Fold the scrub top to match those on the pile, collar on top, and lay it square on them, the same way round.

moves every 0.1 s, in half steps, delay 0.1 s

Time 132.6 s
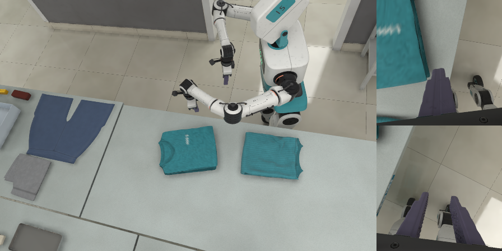C562 R491882514489599500497500600040e493812587 L445888470505600500496500600000e499814418

L501500497 B500500447
R501500497 B500500453
B500500459
B500500465
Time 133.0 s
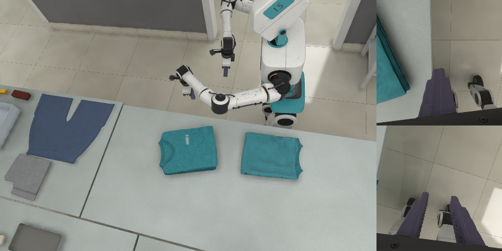C562 R493882528490599501513500599040e506812600 L441888491505600499512500599000e485814432

B500500470
R500500500500498500500 B500500476
L499500498 B500500483
R499500498 B500500490
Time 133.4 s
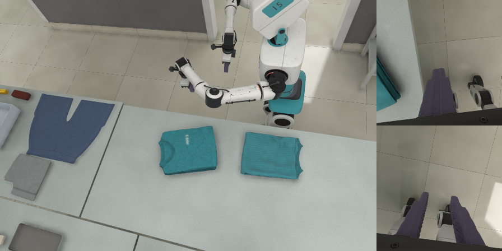C562 R495882535490599502520500598040e515812606 L439888503505600499521500598000e478814441

B501500496
L499500498 B508500500
B521500501
B535500500
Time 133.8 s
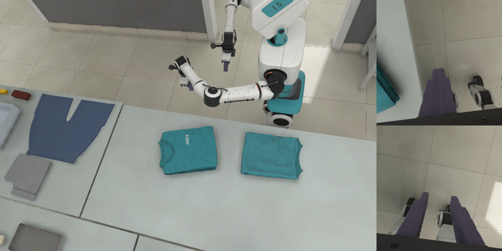C562 R493882536489599502521500598040e516812608 L438888505505600499522500598000e476814443

R494502502 B547500499
B555500500
B558500500
B555500500
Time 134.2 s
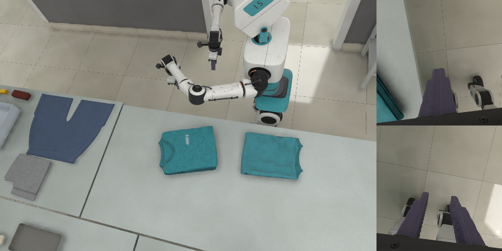C562 R472882542490599502521500598040e497812613 L416888511505600499522500598000e457814448

B549500500
B539500500
B526500500
B512500500
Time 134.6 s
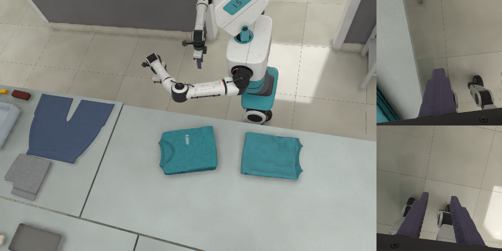C562 R451882548490599502521500598040e473812619 L395889517505600499522500598000e433814455

B502500503
B498500510
B499500519
B500500528
